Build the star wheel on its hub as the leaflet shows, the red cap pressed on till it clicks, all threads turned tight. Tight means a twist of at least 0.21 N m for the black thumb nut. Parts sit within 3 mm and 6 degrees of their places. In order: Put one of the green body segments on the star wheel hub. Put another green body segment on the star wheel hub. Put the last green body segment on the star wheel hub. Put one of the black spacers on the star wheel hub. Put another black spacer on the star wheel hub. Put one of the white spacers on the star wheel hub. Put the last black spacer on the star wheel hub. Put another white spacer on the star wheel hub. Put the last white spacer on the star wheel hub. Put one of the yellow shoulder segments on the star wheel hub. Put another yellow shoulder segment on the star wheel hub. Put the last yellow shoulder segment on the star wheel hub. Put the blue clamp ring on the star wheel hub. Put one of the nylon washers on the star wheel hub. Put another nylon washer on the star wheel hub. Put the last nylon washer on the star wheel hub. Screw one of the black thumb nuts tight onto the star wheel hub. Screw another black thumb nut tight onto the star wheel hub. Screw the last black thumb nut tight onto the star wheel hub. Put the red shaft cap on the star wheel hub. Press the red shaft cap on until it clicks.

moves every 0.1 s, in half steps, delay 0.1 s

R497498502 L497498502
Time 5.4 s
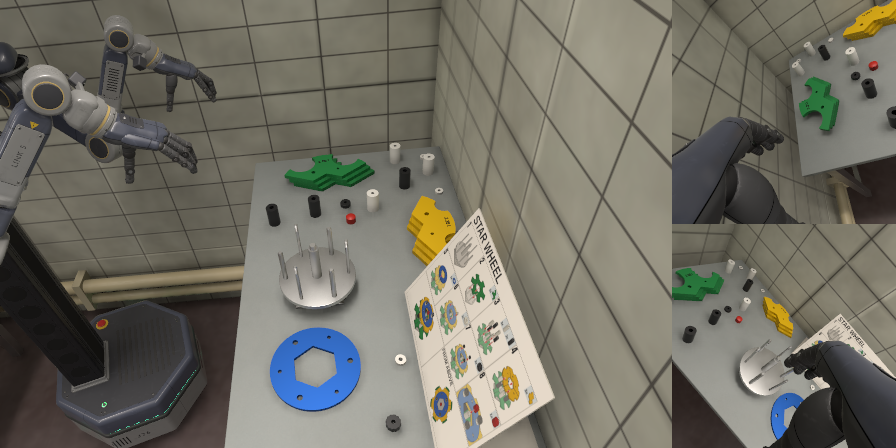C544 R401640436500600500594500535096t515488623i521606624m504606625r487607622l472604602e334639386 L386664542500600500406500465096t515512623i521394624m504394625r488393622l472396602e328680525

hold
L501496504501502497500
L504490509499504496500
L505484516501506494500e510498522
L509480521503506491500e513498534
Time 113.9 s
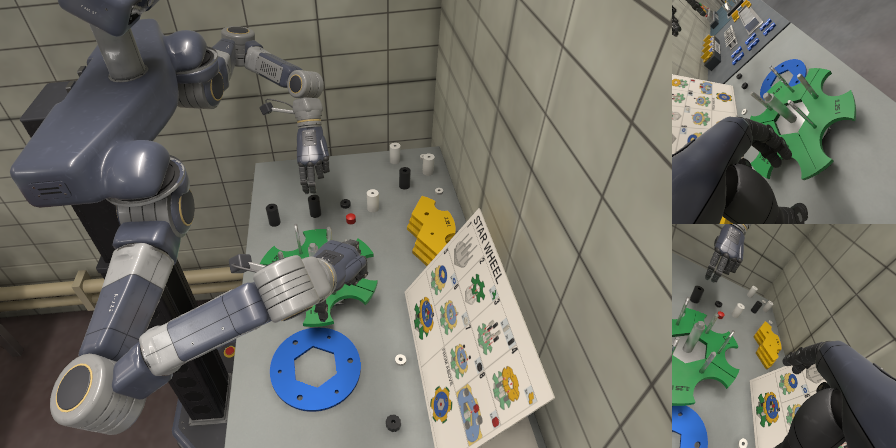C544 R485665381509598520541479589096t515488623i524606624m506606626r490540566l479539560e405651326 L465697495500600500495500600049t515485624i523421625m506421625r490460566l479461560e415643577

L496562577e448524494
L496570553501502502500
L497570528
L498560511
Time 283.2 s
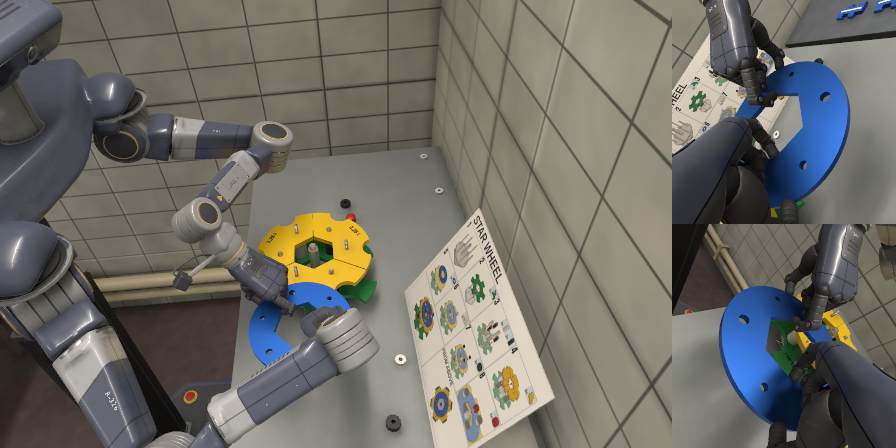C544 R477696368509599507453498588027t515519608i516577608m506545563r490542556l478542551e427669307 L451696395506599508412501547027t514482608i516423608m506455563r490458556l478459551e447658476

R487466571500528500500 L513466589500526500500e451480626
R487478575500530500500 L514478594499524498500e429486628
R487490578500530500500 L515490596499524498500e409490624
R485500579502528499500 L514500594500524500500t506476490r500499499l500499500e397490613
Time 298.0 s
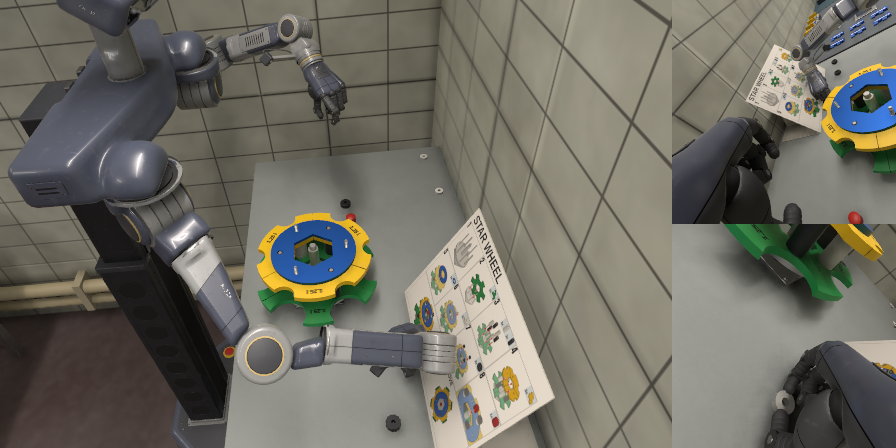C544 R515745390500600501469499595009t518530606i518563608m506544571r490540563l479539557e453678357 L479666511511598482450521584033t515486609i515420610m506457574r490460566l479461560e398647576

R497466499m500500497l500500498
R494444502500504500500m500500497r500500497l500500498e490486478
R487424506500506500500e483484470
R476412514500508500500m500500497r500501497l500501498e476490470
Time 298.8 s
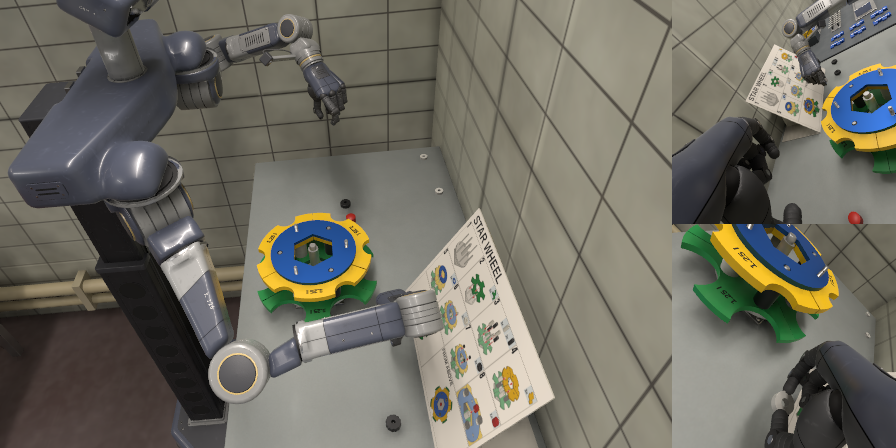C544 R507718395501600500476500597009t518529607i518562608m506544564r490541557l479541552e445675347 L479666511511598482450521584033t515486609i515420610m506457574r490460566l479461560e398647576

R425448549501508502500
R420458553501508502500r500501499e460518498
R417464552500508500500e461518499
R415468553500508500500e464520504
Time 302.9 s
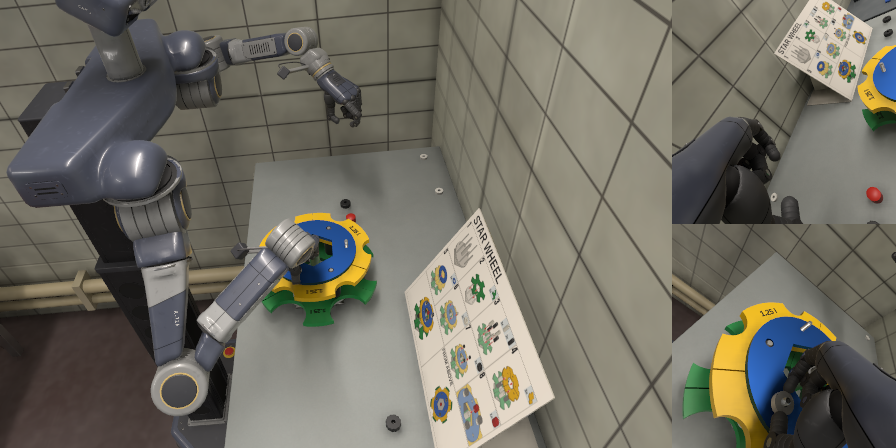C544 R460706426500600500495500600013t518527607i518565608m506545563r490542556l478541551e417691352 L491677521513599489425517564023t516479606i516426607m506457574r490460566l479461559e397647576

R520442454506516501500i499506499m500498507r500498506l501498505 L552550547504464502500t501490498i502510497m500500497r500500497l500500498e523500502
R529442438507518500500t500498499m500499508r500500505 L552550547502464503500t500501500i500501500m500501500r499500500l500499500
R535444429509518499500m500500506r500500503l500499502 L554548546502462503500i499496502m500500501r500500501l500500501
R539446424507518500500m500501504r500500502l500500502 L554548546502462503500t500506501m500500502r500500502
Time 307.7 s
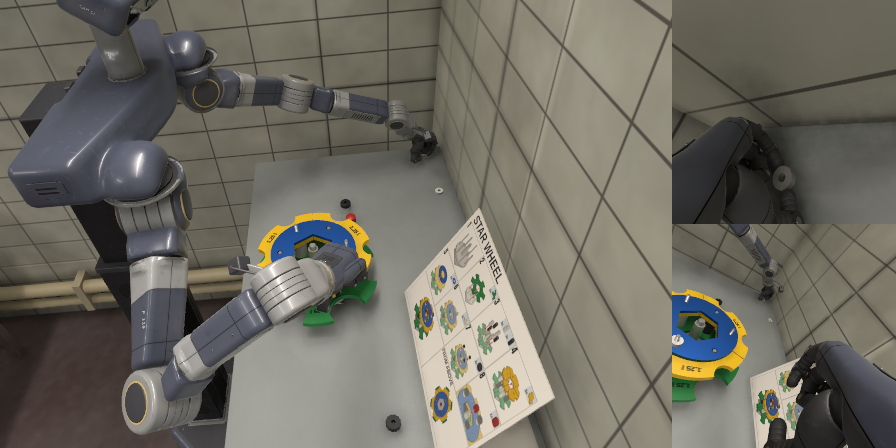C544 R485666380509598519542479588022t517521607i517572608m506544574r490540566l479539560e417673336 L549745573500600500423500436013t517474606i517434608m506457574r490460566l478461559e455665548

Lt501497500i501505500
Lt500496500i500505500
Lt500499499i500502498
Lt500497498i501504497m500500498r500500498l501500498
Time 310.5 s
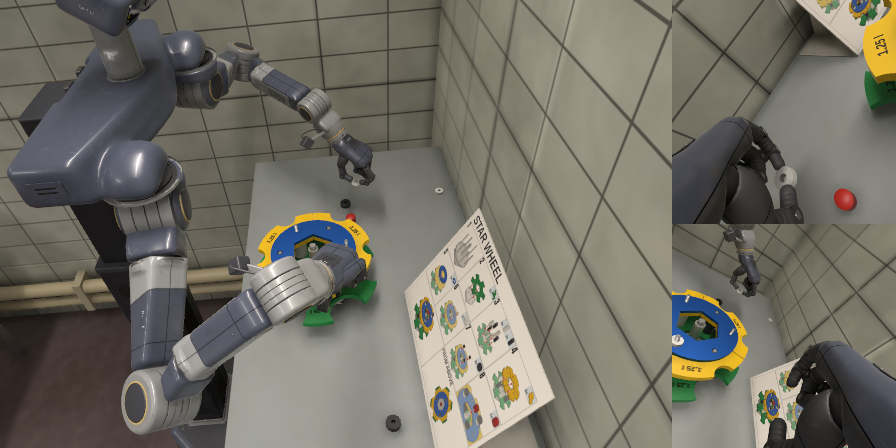C544 R485666380509598519542479588022t517521607i517572608m506544574r490540566l479539560e417673336 L493711504500600501412500547009t518470606i518437609m506455563r489457556l478458551e418652574

L437472426500536500500t498496498i502509495e523484499
L436472425500536500500e534482497
L438472424498536501500
L438472424498536501500
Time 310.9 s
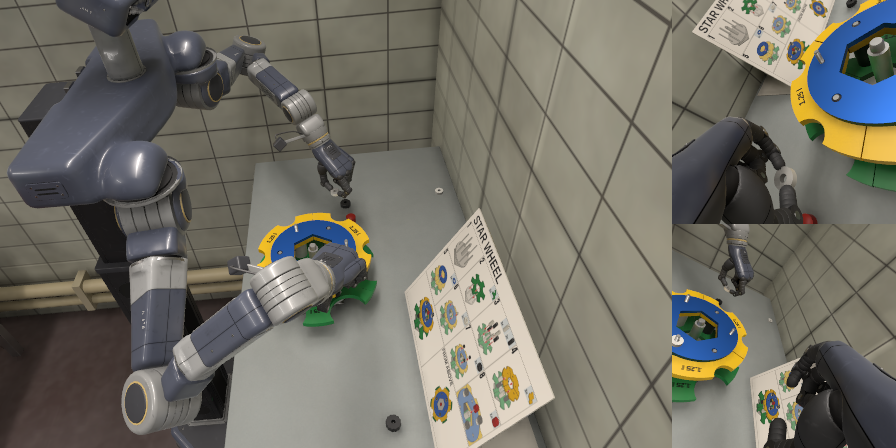C544 R485666380509598519542479588022t517521607i517572608m506544574r490540566l479539560e417673336 L480705487500600501428500569009t518470607i518437609m506455563r489457556l478458551e423648574

L439472425500536500500
L437472426500536500500
L437472426498536501500
L442478430498536501500e574492463
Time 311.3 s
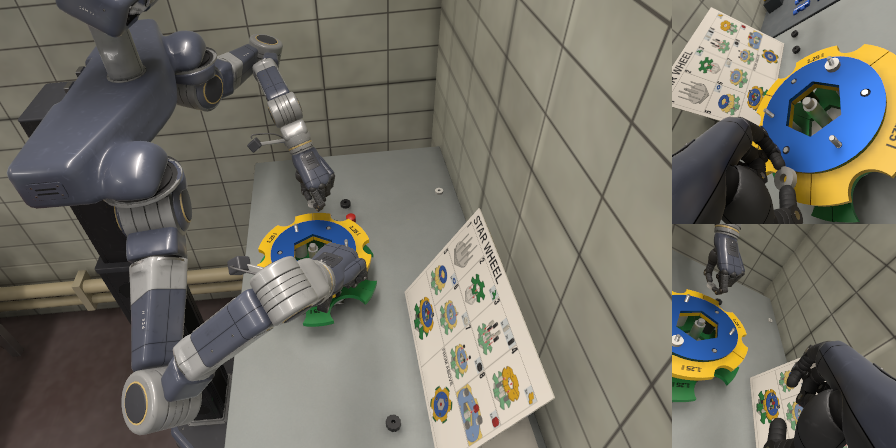C544 R485666380509598519542479588022t517521607i517572608m506544574r490540566l479539560e417673336 L466699470500600501449500586009t518470607i518437609m506455563r489457556l478458551e435647570

L449490440500534500500
L466510463500524500500
L485526484500512500500
L493522497
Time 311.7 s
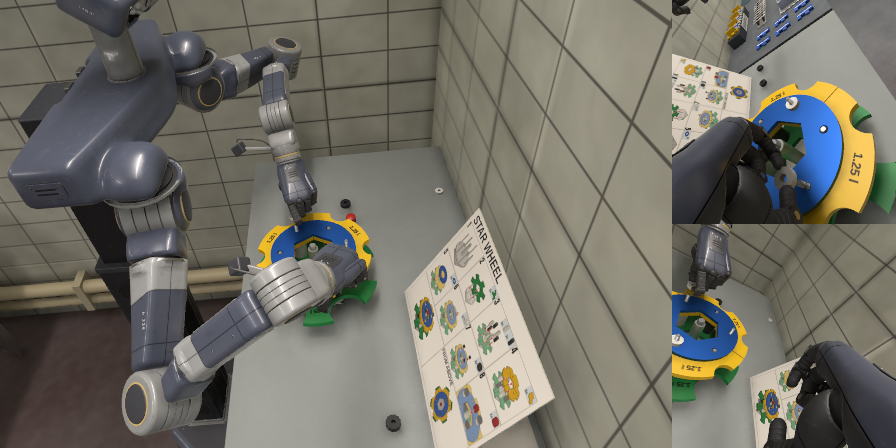C544 R485666380509598519542479588022t517521607i517572608m506544574r490540566l479539560e417673336 L458699459500600501469499595009t518470607i518437609m506455563r489457556l478458551e449647563

hold
hold
hold
L501508502498502497500
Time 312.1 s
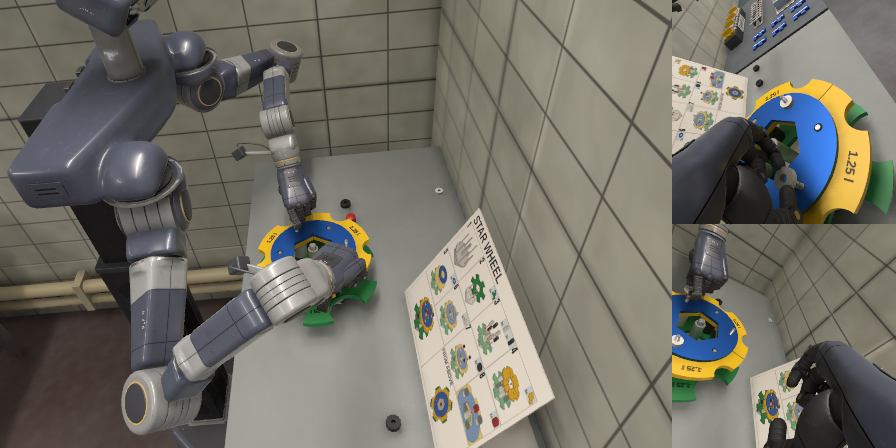C544 R485666380509598519542479588022t517521607i517572608m506544574r490540566l479539560e417673336 L457701459500600501469499595009t518470607i518437609m506455563r489457556l478458551e449649562

L502518503
L499520503501500497500
L498518501
L498518501
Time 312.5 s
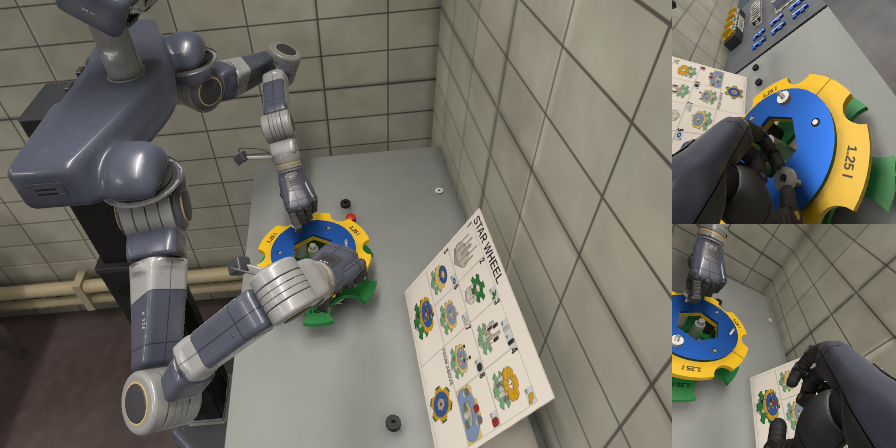C544 R485666380509598519542479588022t517521607i517572608m506544574r490540566l479539560e417673336 L458705459502600501470500595009t518470607i518437609m506455563r489457556l478458551e447651563

L498518501
L498518501
L498516501
hold
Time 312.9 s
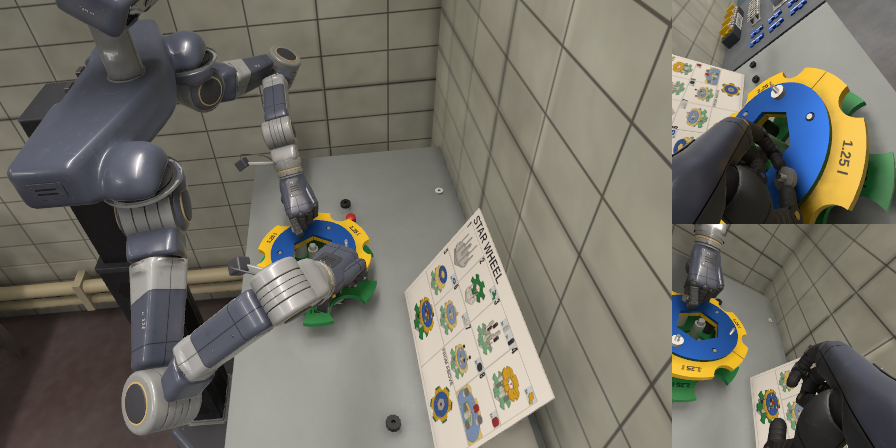C544 R485666380509598519542479588022t517521607i517572608m506544574r490540566l479539560e417673336 L458709459502600501470500595009t518470607i518437609m506455563r489457556l478458551e446653562

L498502501499500498500
hold
hold
hold
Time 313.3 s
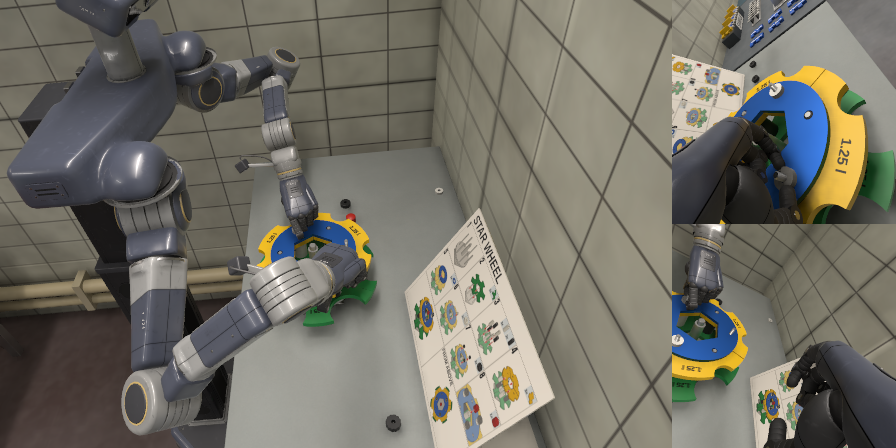C544 R485666380509598519542479588022t517521607i517572608m506544574r490540566l479539560e417673336 L458709459503600500470501595009t517470607i518437609m506455563r489457556l478458551e446654563

hold
L497500502
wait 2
Lt499497499i501507497
Lt499499500i500502499
Lt500501500i500499500
Lt500502500i500498500
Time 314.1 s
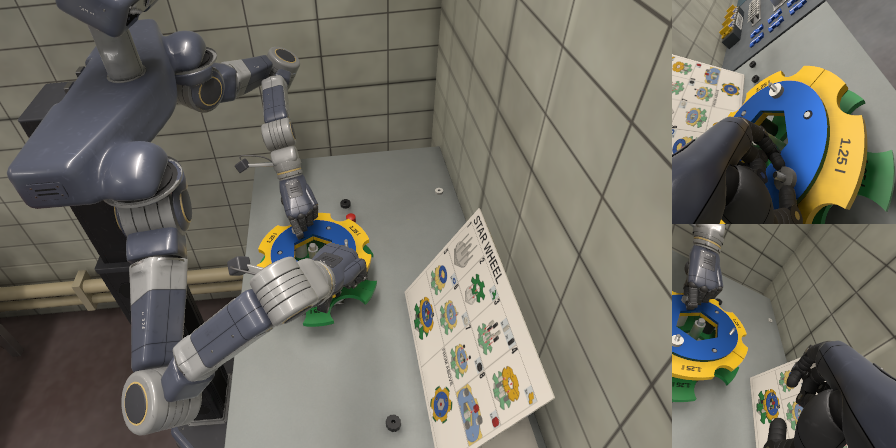C544 R485666380509598519542479588022t517521607i517572608m506544574r490540566l479539560e417673336 L458709460503600500470501595010t517470607i518437609m506455563r489457556l478458551e446654563

Lt500504501i500497500
Lt500505500i500496499
L498500501t499511500i499488499m500501505r500502504l500501504
Lt497515507i497482508m500502507r500501504l500501503
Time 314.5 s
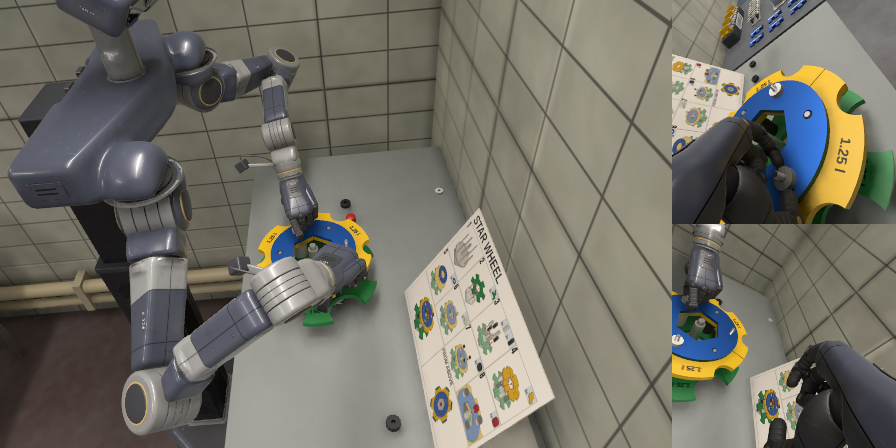C544 R485666380509598519542479588022t517521607i517572608m506544574r490540566l479539560e417673336 L458709460503600500470501595017t517475607i518433608m506455563r490457556l478458551e446654563

Lt498517515i498477517m500502507r500502507l501502506
Lt498520516m500500506r500501504l501501503
Lt503513510i500479512m500500505r500500503l500500503
Lt501505503i500477506r500500502l500500502
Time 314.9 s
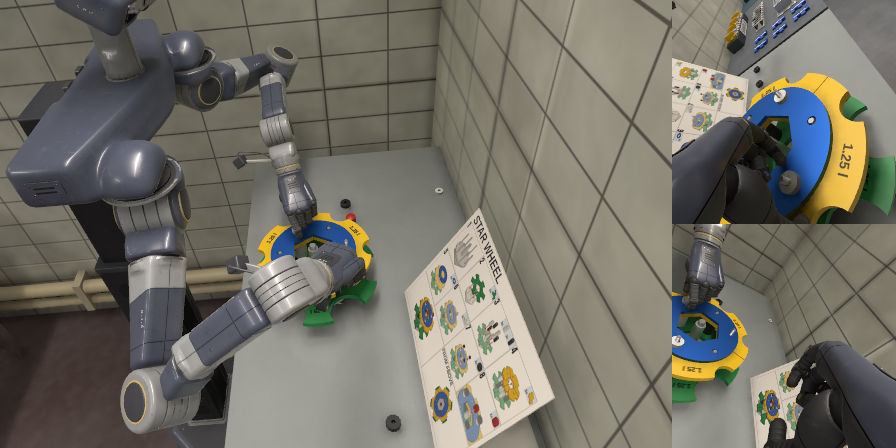C544 R484666380509598519542479588022t517521607i517572608m506544574r490540566l479539560e417673336 L457706459504600497470504595041t515498623i515427622m506457572r490459563l478461557e445653563

Lt500501500i501473502r500501503
Li501471498r500500502
Li502472495r500500502l501500501
Li500495498
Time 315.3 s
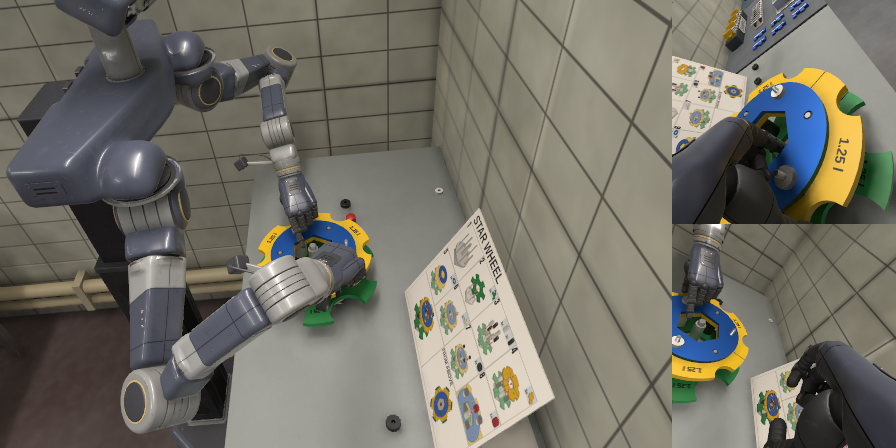C544 R485666380509598519542479588022t517521607i517572608m506544574r490540566l479539560e417673336 L458709460503600499470502595057t517502624i516403626m506457574r490460565l478461559e444654564

Lt497498500i499502499
Lt497496501i499505500
Lt496496501i499502499
Li500499498
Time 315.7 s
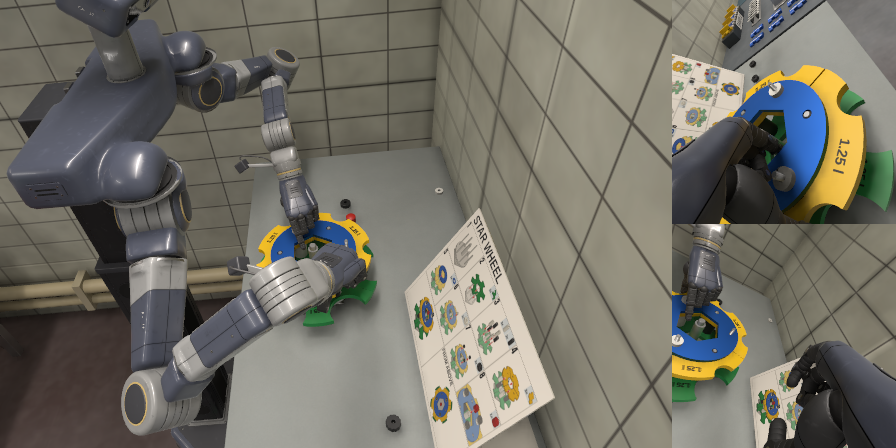C544 R485666380509598519542479588022t517521607i517572608m506544574r490540566l479539560e417673336 L458710460503600500470501595055t517502624i515408627m506457574r490459566l479461559e445654563

Lt497497500i500494497
Lt497496500i500498497
L498498501500500500500t496496500i500499499
hold
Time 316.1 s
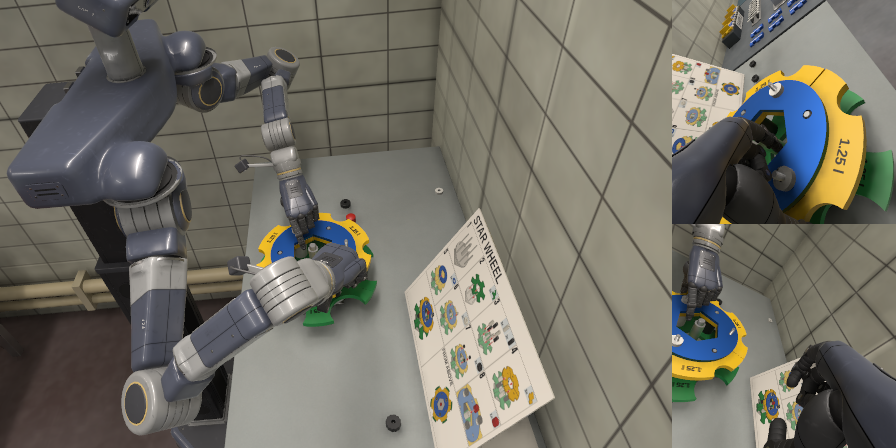C544 R485666380509598519542479588022t517521607i517572608m506544574r490540566l479539560e417673336 L458710460503600500470501595055t516501624i515405625m506457574r490459566l479461559e445654563

hold
L500494500t496496500
L500486500
L501468502500500500500
L505452504500496500500t496497500
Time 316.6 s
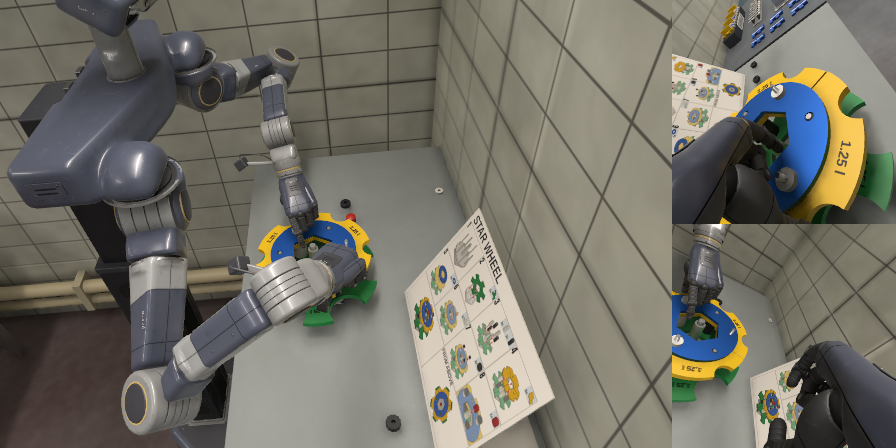C544 R485666380509598519542479588022t517521607i517572608m506544574r490540566l479539560e417673336 L458707460502600500470501595053t514499624i515406625m506457574r490459566l479461559e446654563

L522448519500490500500t501501500
L545454540500484500500t503503500
L565476555500480500500e462460532
L577500562500478500500e458476527
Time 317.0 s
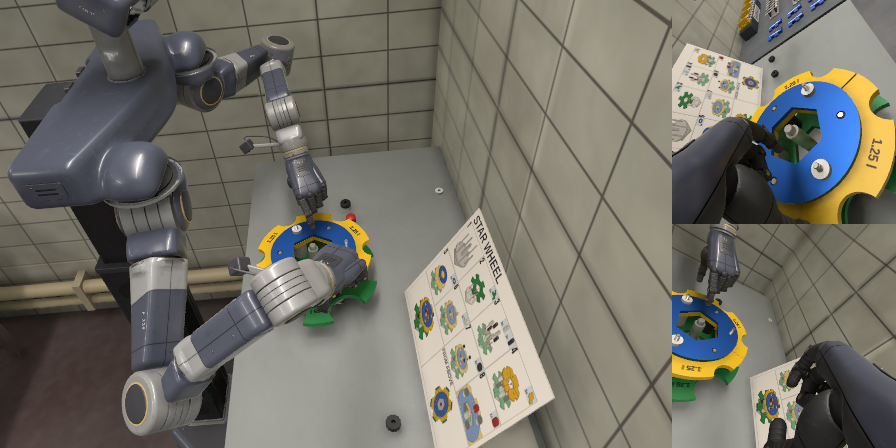C544 R485666380509598519542479588022t517521607i517572608m506544574r490540566l479539560e417673336 L465697465502600500461501592053t514500624i515406625m506457574r490459566l479461559e444646566

L581516564500478500500e461492521
L581524564500480500500e470500513
L578528564500480500500e478504507
L577528562500478500500
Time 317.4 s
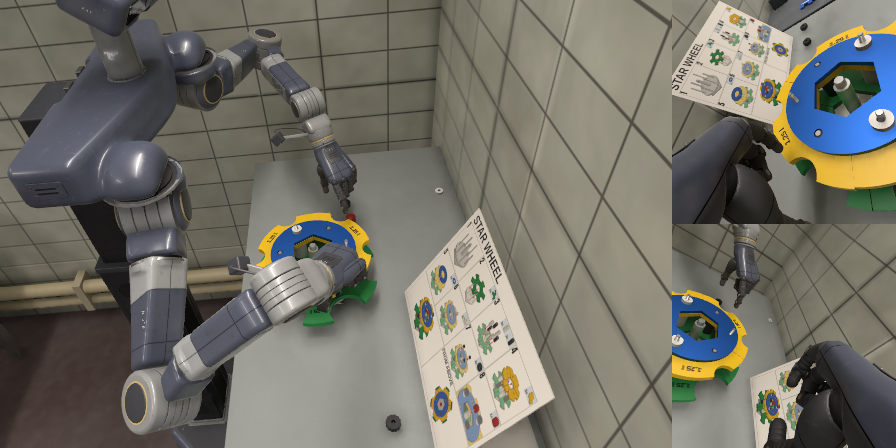C544 R485666380509598519542479588022t517521607i517572608m506544574r490540566l479539560e417673336 L483701479502600501447500585054t515500624i515406625m506457574r490459566l479461559e436643571

L577528562500478500500
L578528564500480500500
L578528564500480500500e506514494
L578528561500480500500e513512491
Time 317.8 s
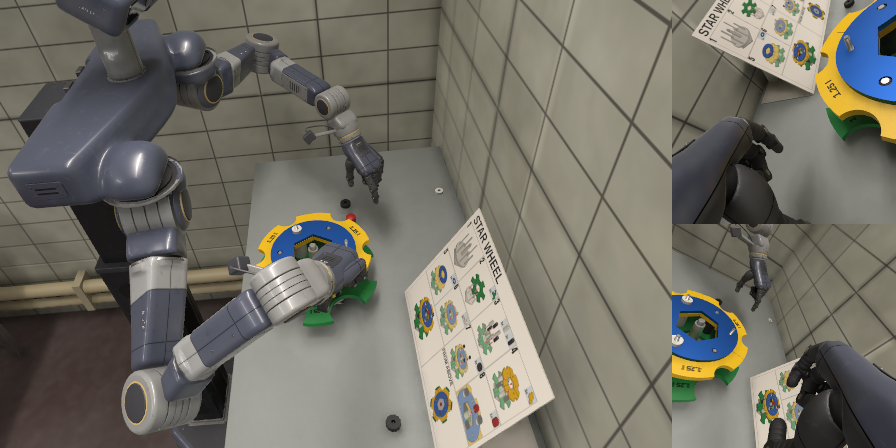C544 R485666380509598519542479588022t517521607i517572608m506544574r490540566l479539560e417673336 L501708493501600501434500575054t515500624i515406625m506457574r490459566l479461559e433646572

L578528561500478500500e518510491
L577528562502478499500
L577528562501480497500
L578528564499480498500
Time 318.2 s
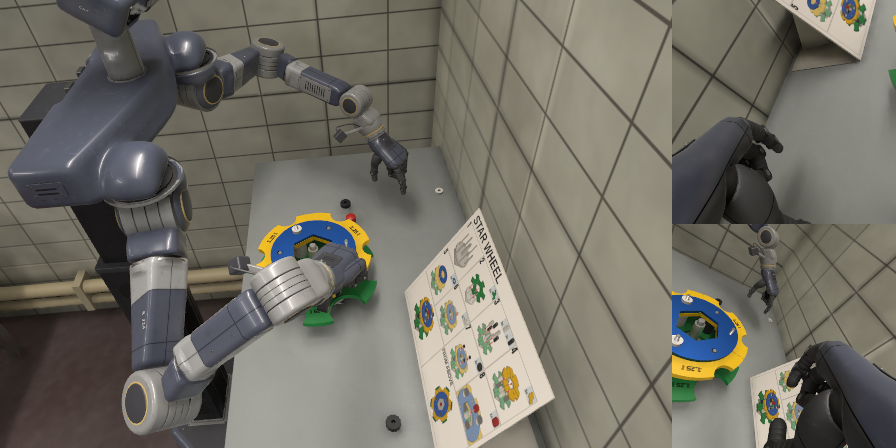C544 R485666380509598519542479588022t517521607i517572608m506544574r490540566l479539560e417673336 L518714507500600501423500564054t515500624i515406625m506457574r490459566l479461559e436649570

L578528561500478500500e535514477
L578528561502478499500e540510474
L578528561502480499500e540516469
L576528560500480500500e545518463
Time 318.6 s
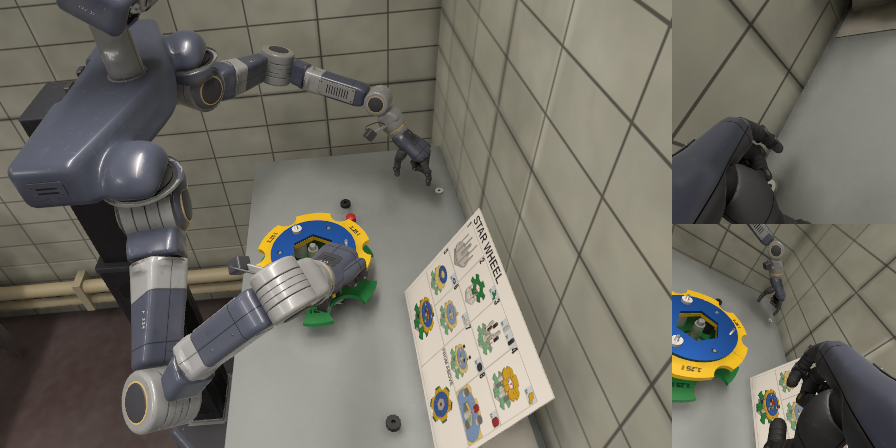C544 R485666380509598519542479588022t517521607i517572608m506544574r490540566l479539560e417673336 L536721520500600501414500550054t515500624i515406625m506457574r490459566l479461559e443652565

L567530554499478498500
L553532544501478497500
L532536527502484499500
L511534509502492499500
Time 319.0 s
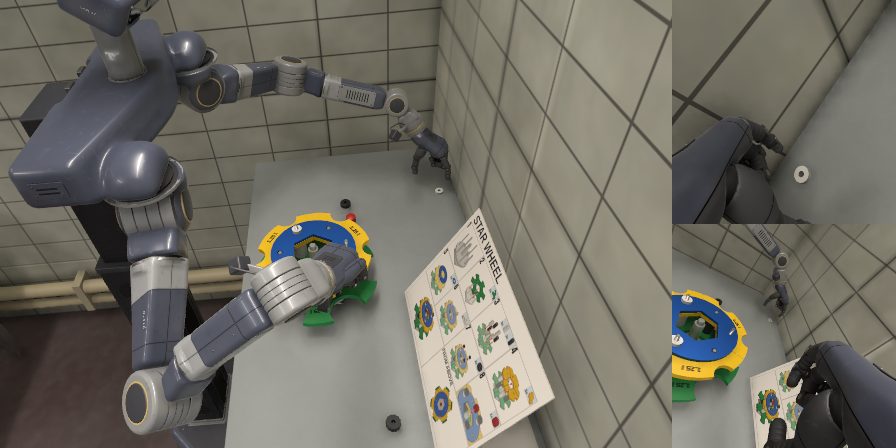C544 R485666380509598519542479588022t517521607i517572608m506544574r490540566l479539560e417673336 L550728531500600500407500537054t515500624i515406625m506457574r490459566l479461559e452657557

L501520502
hold
hold
hold
hold
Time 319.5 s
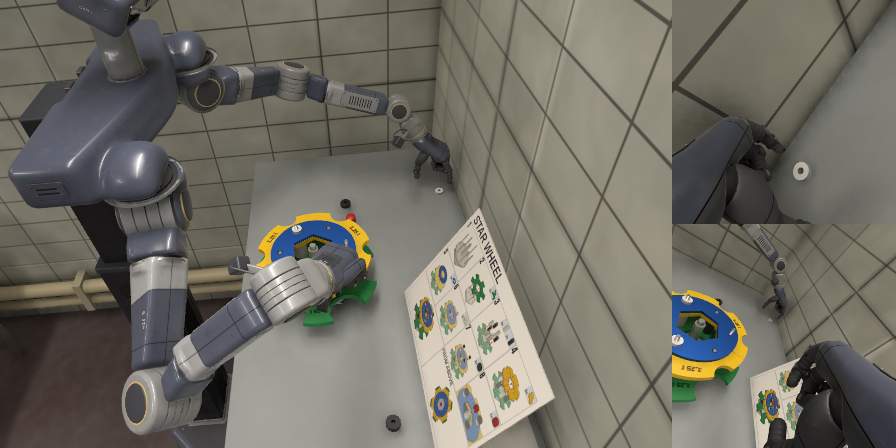C544 R485666380509598519542479588022t517521607i517572608m506544574r490540566l479539560e417673336 L551732532500600501406500535054t515500624i515406625m506457574r490459566l479461559e453659554

hold
L497498499
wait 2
L492514498500498500500
L489528498
L490532499497500499500
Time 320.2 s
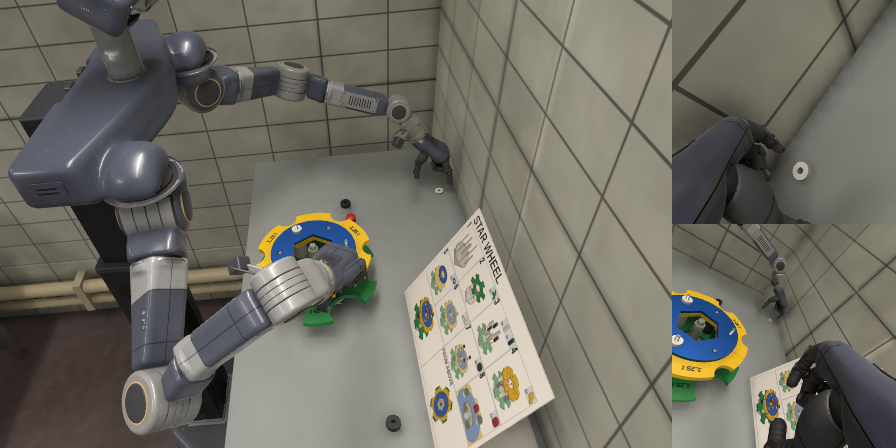C544 R485666380509598519542479588022t517521607i517572608m506544574r490540566l479539560e417673336 L550733532500600501406500534054t515500624i515406625m506457574r490459566l479461559e453660554

L494528499
L497522499
L497516499e506502491
L497508499e507498496
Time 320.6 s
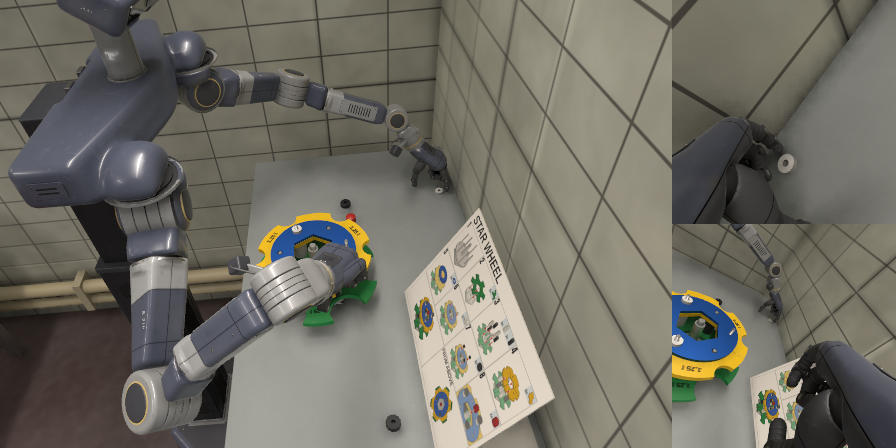C544 R485666380509598519542479588022t517521607i517572608m506544574r490540566l479539560e417673336 L549740532500600500406500534054t515500624i515406625m506457574r490459566l479461559e452664552

L497500502e502500499
L491498504
L484498505
L482498505
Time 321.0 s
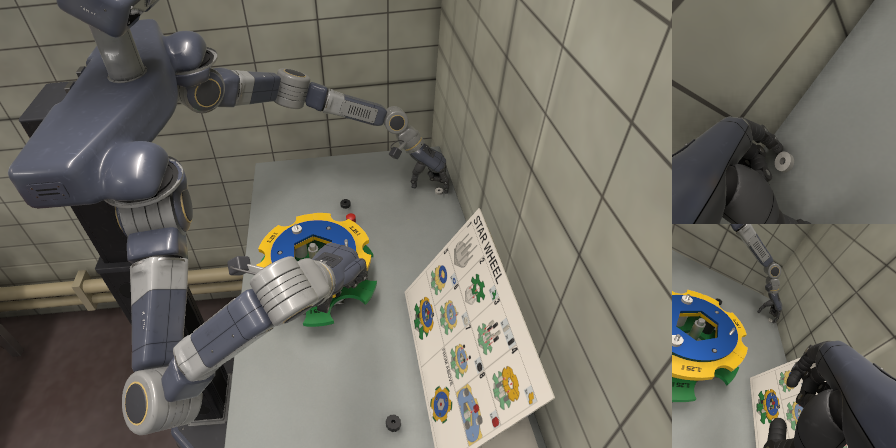C544 R485666380509598519542479588022t517521607i517572608m506544574r490540566l479539560e417673336 L549741532500600500406500534054t515500624i515406625m506457574r490459566l479461559e452664553

L482498505
L480498506
L483496507
L498482501
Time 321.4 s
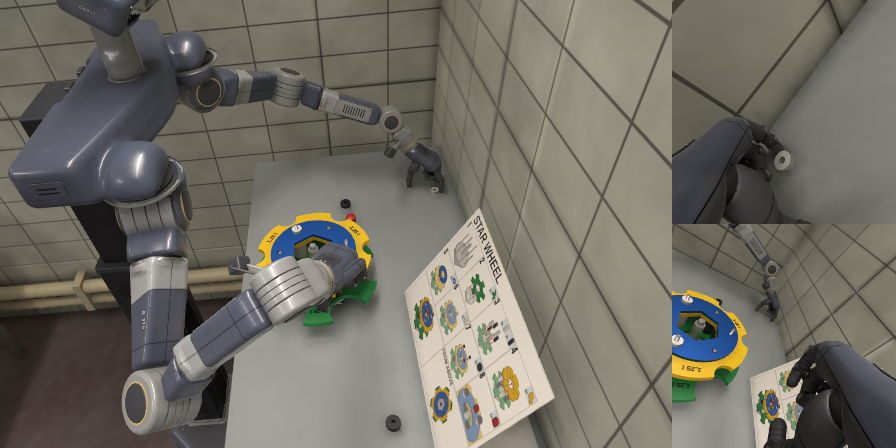C544 R485666380509598519542479588022t517521607i517572608m506544574r490540566l479539560e417673336 L545741533500600500406500534054t515500624i515406625m506457574r490459566l479461559e449664556

L516470495
L528472489
L531482489
L520490494
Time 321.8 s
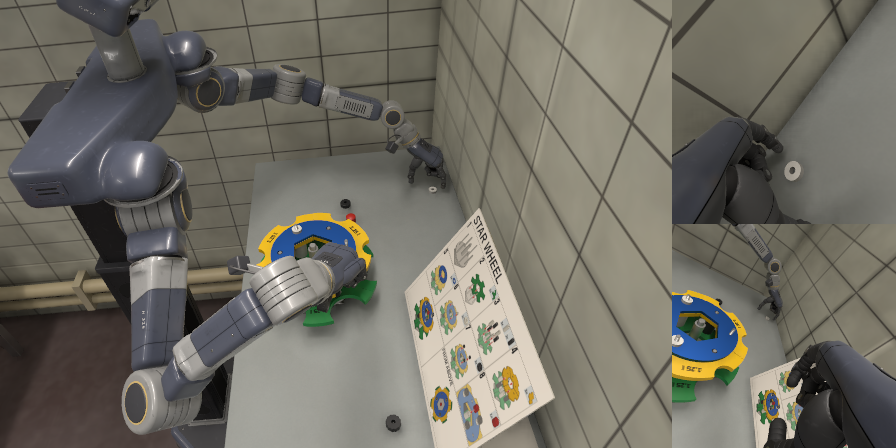C544 R485666380509598519542479588022t517521607i517572608m506544574r490540566l479539560e417673336 L548736532500600499406500534054t515500624i515406625m506457574r490459566l479461559e451662555

hold
hold
hold
L497500499
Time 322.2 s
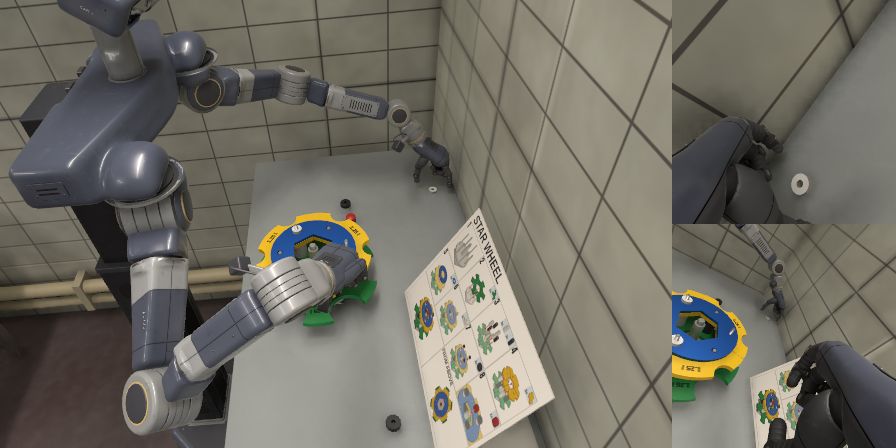C544 R485666380509598519542479588022t517521607i517572608m506544574r490540566l479539560e417673336 L551735531500600500406500534054t515500624i515406625m506457574r490459566l479461559e453661553

hold
L499502498
hold
hold
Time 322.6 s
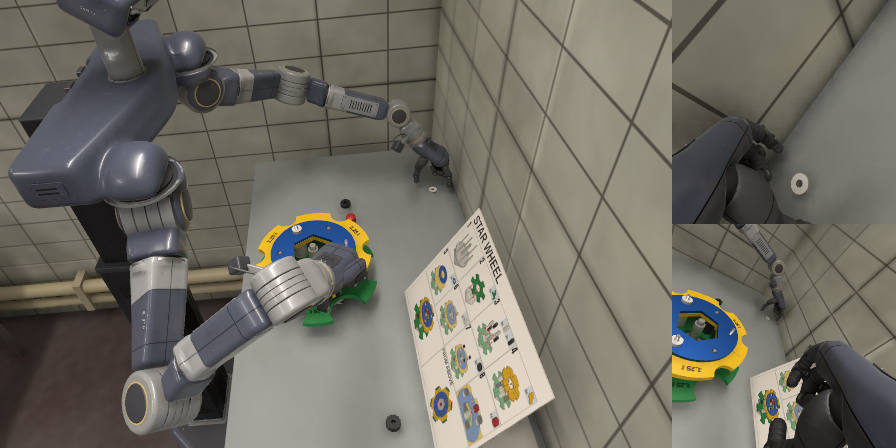C544 R485666380509598519542479588022t517521607i517572608m506544574r490540566l479539560e417673336 L551736531500600500406500534054t515500624i515406625m506457574r490459566l479461559e453662553

hold
L497504502t500495499i500508494
L498510501t501490493i500513486
L497512499t500488485i501514483
L497510499t500489484i501511489
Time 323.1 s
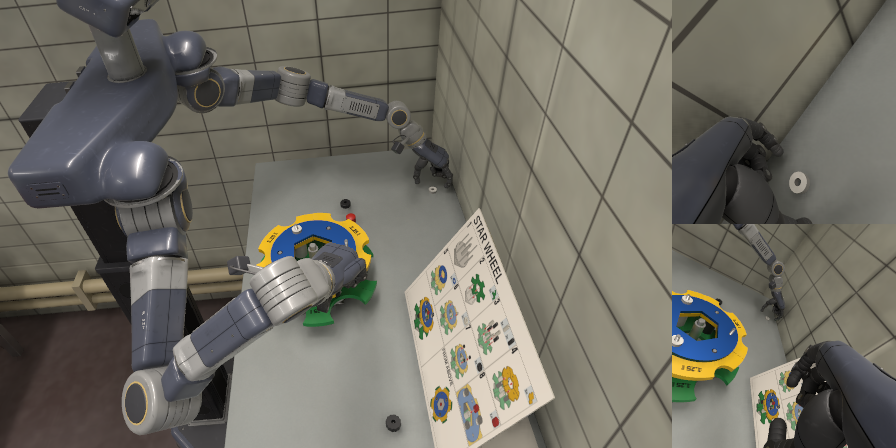C544 R485666380509598519542479588022t517521607i517572608m506544574r490540566l479539560e417673336 L551737531500600500406500534044t515495623i515415619m506457574r490459566l479461559e453662552

L497506499t501489489i501504496
L497502499t500495495i500503499
Lt500497498i500503499
Lt500500499i500501499
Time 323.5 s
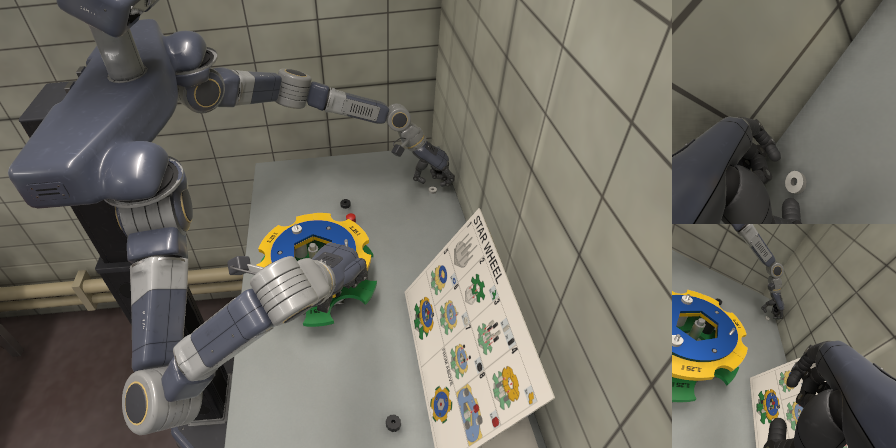C544 R485666380509598519542479588022t517521607i517572608m506544574r490540566l479539560e417673336 L551739531500600500406500534025t516481607i516425608m506457574r490459566l479461559e453663552

Lt500497499i500503499m500500499r500500499l500500499
Lt501498500i500501500m500500501r500501500l500500501
Lt500499500m500499500l500501500
Lt500498500i500503500m500500498r500500498l500500499
Lt500501500i500501500m500499500r500499500l501500500
Lt501500500i500499500m500500501
Lr500500501
hold
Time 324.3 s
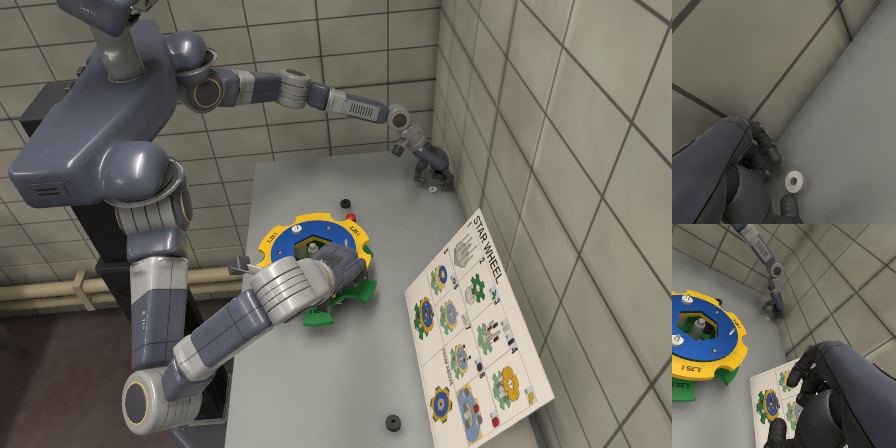C544 R485666380509598519542479588022t517521607i517572608m506544574r490540566l479539560e417673336 L551739531500600500406500534022t517479606i517428607m506456574r490459566l479461559e453663552

hold
hold
hold
L498496501
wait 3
L497510499
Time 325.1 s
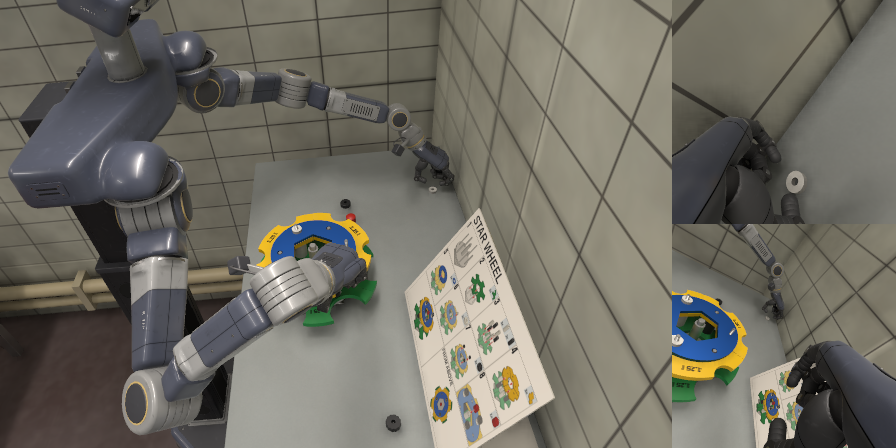C544 R485666380509598519542479588022t517521607i517572608m506544574r490540566l479539560e417673336 L551738531500600500406500534022t517479606i517427607m506456574r490460566l479461559e453663552

L499522498
L499524498e510506486
L498518501502498499500e508502490
L498514501
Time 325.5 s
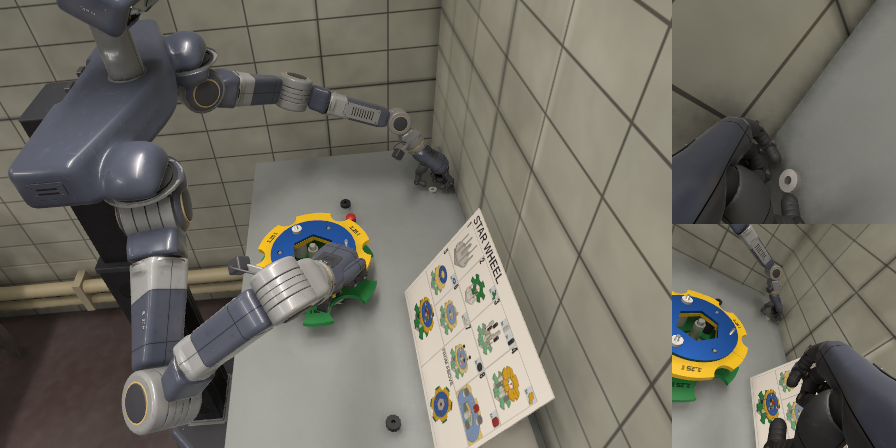C544 R485666380509598519542479588022t517521607i517572608m506544574r490540566l479539560e417673336 L551742531500600499406500534022t517479606i517427607m506456574r490460566l479461559e454665550

L496512498500500500500
L497508499
hold
hold
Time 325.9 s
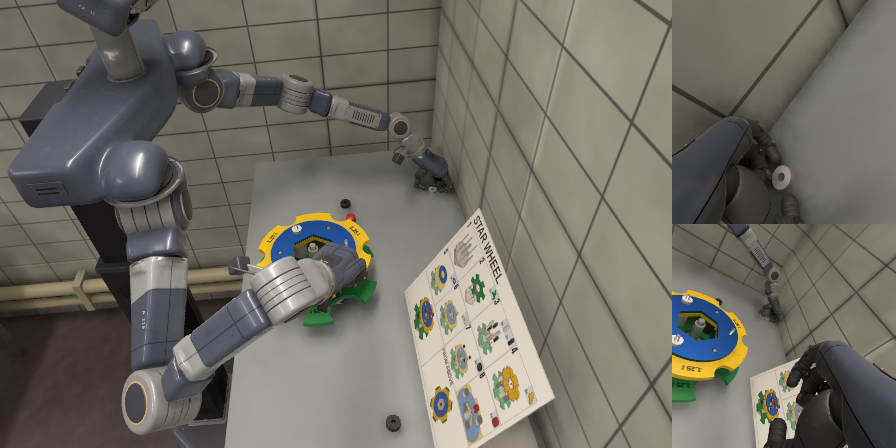C544 R485666380509598519542479588022t517521607i517572608m506544574r490540566l479539560e417673336 L551745531500600500406500534022t517479606i517427607m506456574r490460566l479461559e455666548

hold
Lt500495500i500505500
hold
hold
Li500504500
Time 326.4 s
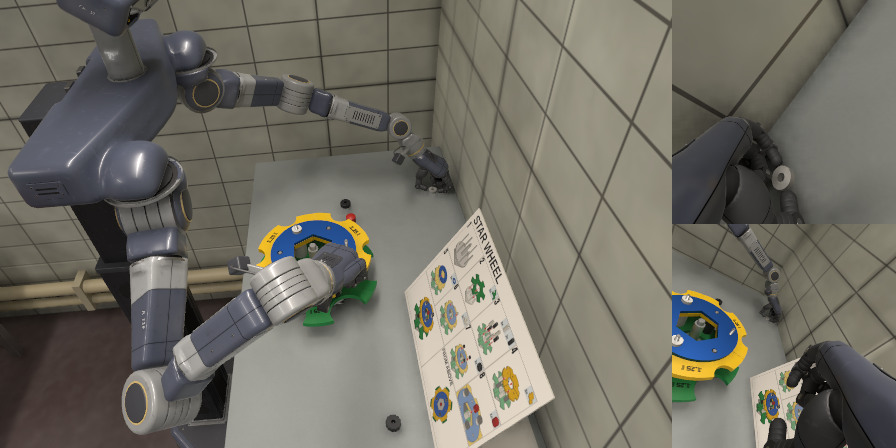C544 R485666380509598519542479588022t517521607i517572608m506544574r490540566l479539560e417673336 L551745531500600500406500534016t517475606i517432607m506456574r490460566l479461559e455666548

Lt500499500i500504500
Lt500498500i500504500
Lt500497500i500505500
Lt500496500
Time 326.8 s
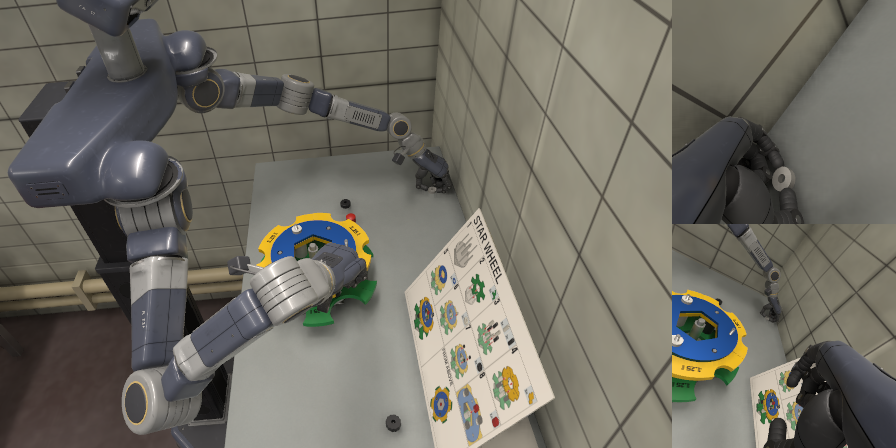C544 R485666380509598519542479588022t517521607i517572608m506544574r490540566l479539560e417673336 L551745531500600500406500534012t517472606i518436607m506456574r490460566l479461559e455666548

Lt500499500i500500501
Lt500499499i500502499m500500499
Lt501497498i501504497m500500497r500500497l500500498
Lt501495498i501506497
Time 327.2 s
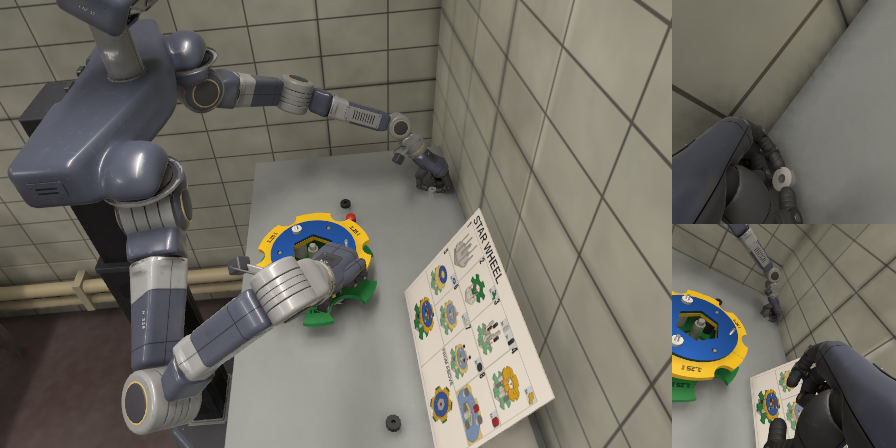C544 R485666380509598519542479588022t517521607i517572608m506544574r490540566l479539560e417673336 L551745531500600500406500534010t517471606i518437608m506456574r490460566l479461559e455666548

L497496499m500500497r500500497l501500497
L497492499t500494498i501507498m500500497r500500497
L497484502m500500497l501499498
L497472502m500500497r500500497l500500498
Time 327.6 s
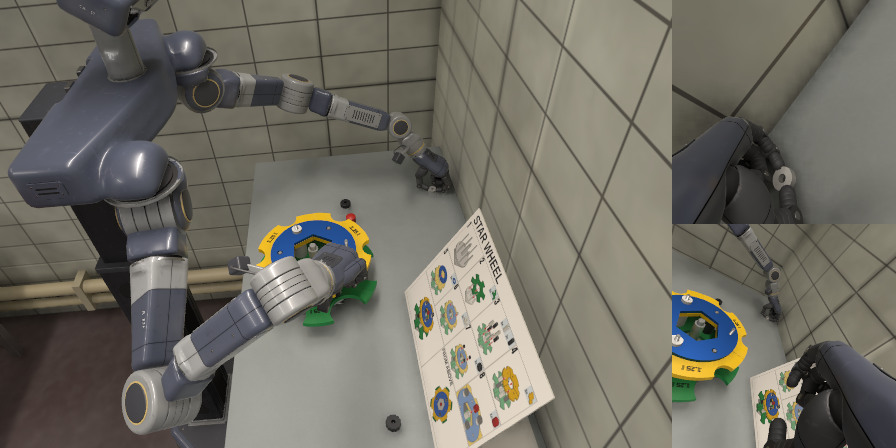C544 R485666380509598519542479588022t517521607i517572608m506544574r490540566l479539560e417673336 L551744531500600500406500534009t518470607i518437608m506456570r490460562l479461556e455666549

L488458486m500500497l500500498
L472448461m500500497r500499497l500500498
L453448440e478456543
L442454426m500500497r500499497l500499498
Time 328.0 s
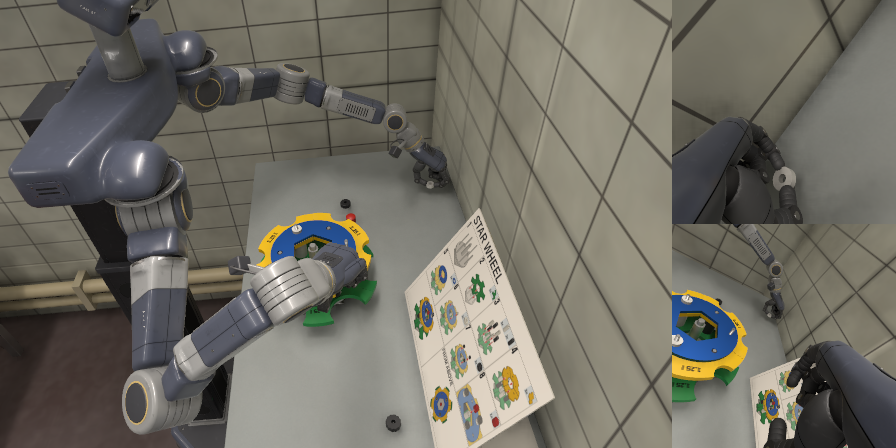C544 R485666380509598519542479588022t517521607i517572608m506544574r490540566l479539560e417673336 L547735526500600500406500534009t517470607i518437608m506456566r490459559l479460554e452661554

L437458419
L438458416
L438460416m500499499r500499499l500499499
L438460416e501486504
